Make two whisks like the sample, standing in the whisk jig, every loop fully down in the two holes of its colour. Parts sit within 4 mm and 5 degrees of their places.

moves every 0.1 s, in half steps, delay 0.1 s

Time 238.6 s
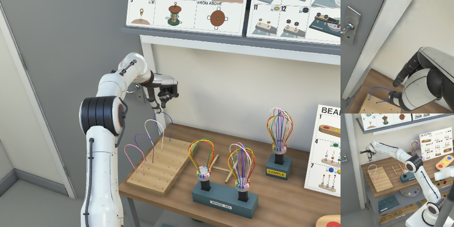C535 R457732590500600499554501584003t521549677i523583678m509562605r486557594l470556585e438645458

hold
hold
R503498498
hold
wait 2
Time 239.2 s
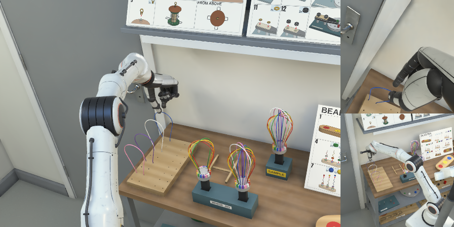C535 R458732590500600500554500584003t521549677i523583678m509562605r486557594l470556585e438645458

R500510496
R499520494
R500522496
R501516497
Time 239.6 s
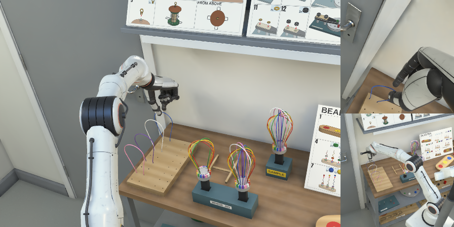C535 R458735590500600499554501584003t521549677i523583678m509562605r486557594l470556585e438645458

hold
R501500497
hold
Rt500505500i500497501
hold
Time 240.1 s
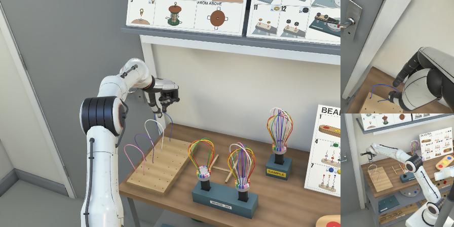C535 R457737589500600499554501584003t521549677i523583678m509562605r486557594l470556585e438645459

Rt500505500i500495500
Rt500505500i501493500
Rt500505500i501494500
Rt500505500i501495499
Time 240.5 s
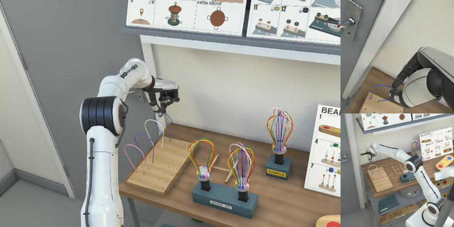C535 R457737589500600500554500584000t522555677i523579679m509562605r486557594l470556585e438645459

Rt500502499m500500499r500500498l500500499
Rm500500497r500500497l500500497
Rm500500496r500500496
Rl501501497
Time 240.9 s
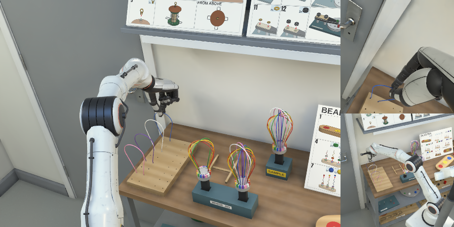C535 R457737589500600500554500584000t521556677i523576679m509562604r486557592l469556583e438645459

hold
R501498497
hold
Rm500500499r500501499
R500496496
hold
R501492497
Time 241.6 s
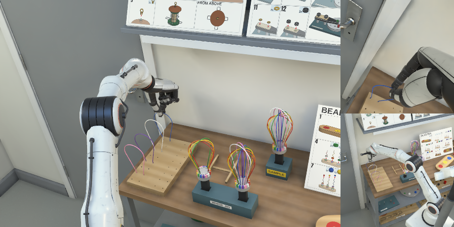C535 R457737589500600500554501584000t521556677i523576679m509562600r486558589l470557581e438645458

R501488497
R501482497
R501476497
R501466497
